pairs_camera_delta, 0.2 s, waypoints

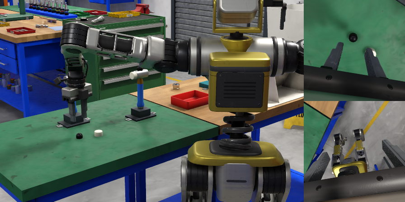R 416 -276 1793, 1 95 30, 100 1 -8, 110. L -277 59 1844, 2 95 30, 62 -24 74, 46. Base. Camera 689, -1 -95 -30

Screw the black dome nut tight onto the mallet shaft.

R: position x=+0 y=+0 z=+0 | L: position x=+2 y=+3 z=-2 rotation rx=+0.0 ry=-1.9 rz=-0.7 | base forward=+0 left=+0 turn_left=+0.0
